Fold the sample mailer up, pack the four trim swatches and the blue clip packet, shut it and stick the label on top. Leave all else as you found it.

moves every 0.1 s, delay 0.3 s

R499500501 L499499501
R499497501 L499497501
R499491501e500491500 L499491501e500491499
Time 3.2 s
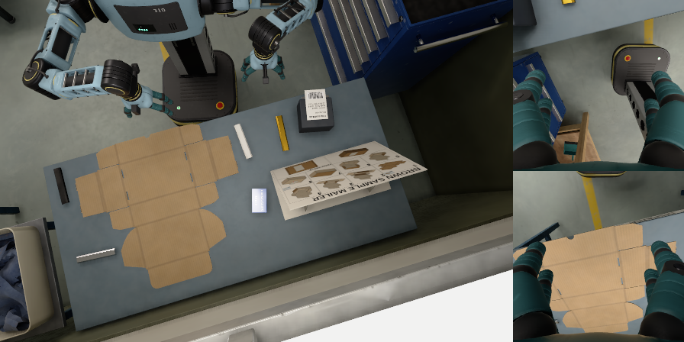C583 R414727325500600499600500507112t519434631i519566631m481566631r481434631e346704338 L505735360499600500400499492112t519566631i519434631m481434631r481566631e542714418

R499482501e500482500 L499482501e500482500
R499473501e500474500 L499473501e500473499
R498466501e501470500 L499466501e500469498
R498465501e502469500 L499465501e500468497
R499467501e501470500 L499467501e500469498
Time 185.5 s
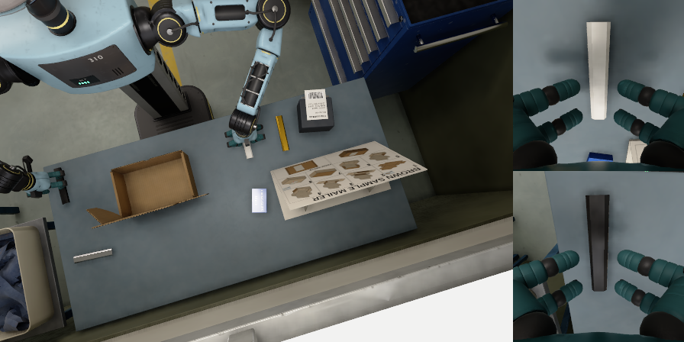C583 R317768265501600499595500532035t519475610i519525610m481525610r481475610e264678309 L490768311501600500597499525034t519526610i519475610m481475610r481525609e509685379

R500520501 L501521501
R500527501 L501528501
R500526501 L500527500
R500520501 L500520501
R500513501 L499513501
R500507501 L500506501
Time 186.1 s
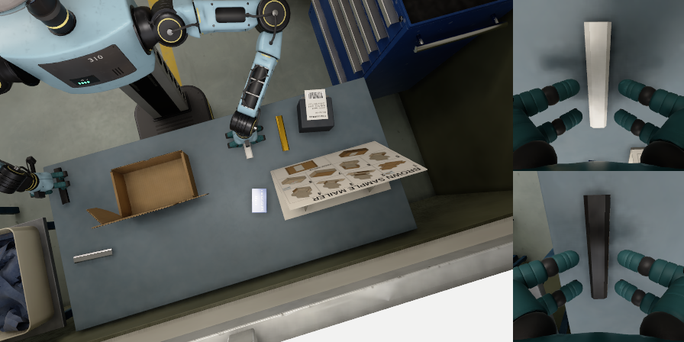C583 R317775265501600499595500532035t519475610i519525610m481525610r481475610e265682307 L490774311501600500597499525035t519526610i519475610m481475610r481525609e509688377

hold
L500501500
Rt500505499i500496499m500496499r500504499 Lt500496500i500505500m500504500r500495500
hold
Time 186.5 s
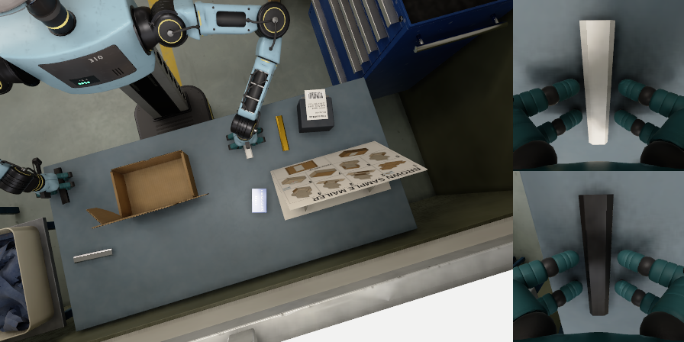C583 R317779265501600499595500532035t519475610i519525610m481525610r481475610e266684306 L490779311501600500597499525034t519525610i519475610m481475610r481525609e509690376

Rt500505500i500495500m500496500r500505500 Lt500496500m500504500
Rt500505500i500495500m500495500r500505500 Lt500495500i500505500m500505500r500495500
Rt500505500i500495500m500495500r500505500 Lt500495500i500505500m500505500r500495500
Rt500505500i500495500m500495500r500505500 Lt500495500i500505500m500505500r500495500
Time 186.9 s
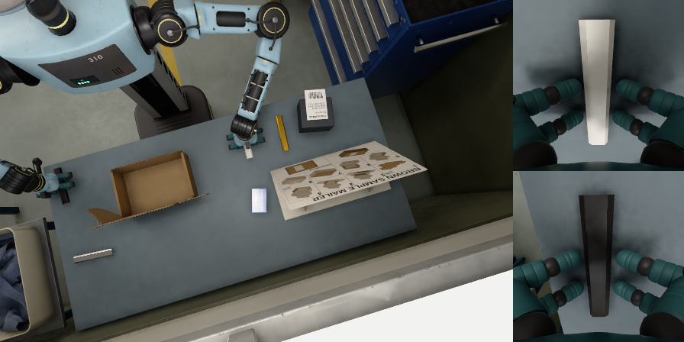C583 R317779265501600499595500532028t519479609i519522609m481522609r481478609e266684306 L490779310501600500597499525027t519522609i519479609m481478609r481521609e509690376

Rt500499500i500501500m500500499r500505500 Lt500499500i500501500m500501500r500499500
Rt500501499i500498499m500498499r500502499 Lt500499499i500503498m500503498r500497498
Rt500503498i500495497m500495497r500503497 Lt500498498i500505497m500504497r500495497
R500498501 L500499501
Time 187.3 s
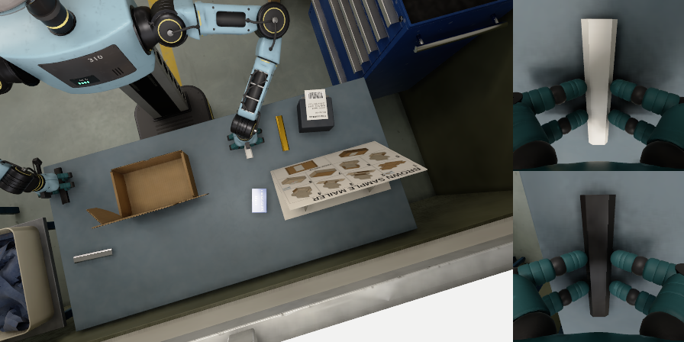C583 R317779265501600499595500532022t519482609i519519610m481520610r481483610e266684306 L490779310501600500597499525020t519518610i519482610m481481610r481518610e509690376

R499495501 L500495501r500496497
R499492500t500502499r500502499 L499491501
R499490501t500502499r500503499 L499489501i500502499r500498499
R500488501i500498500m500498500 L499488501t500498499i500502499m500503499r500497499
R500488501t500502500i500498500m500498500 L499488501r500498500
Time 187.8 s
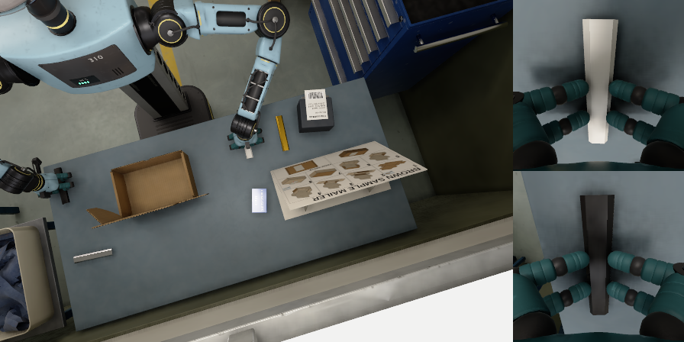C583 R316778265501600499595500532014t519485608i519515607m481515607r481485607e265683307 L490778310501600500597499525015t519516608i519485608m481484607r481515607e509689377

R500490501t500503502i500498502m500497502r500502502 L500490501t500496501i500503502m500503502r500497502
Rt500503502i500497502m500497502r500503502 Li500503502m500503502
R501497501t500504501i500497502m500497502r500503502 L500497501t500497502i500503502m500503502r500497502
Rt500505500i500496501m500496501r500504501 Lt500496501i500504501m500504501r500496501
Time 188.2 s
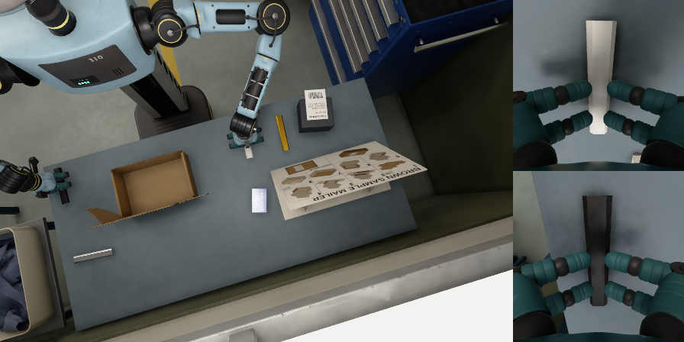C583 R316774265501600499595500532010t519487608i519513607m481513607r481487607e265681308 L490774311501600500597499525011t519514607i519487607m481487607r481513607e509688378

Rt500505500i500495500m500495500r500504501 Lt500495500i500505500m500504500r500496500
Rt500505500i500495500m500495500r500505500 Lt500495500i500505500m500505500r500495500
R501498501500498500500t500495500i500506500m500506500r500494500 L501498501500499500500t500505500i500493500m500493500r500507500
R509490503500492500500t500489500i500510500m500511500r500490500 L509490502500493500500t500510500i500489500m500490500r500510500
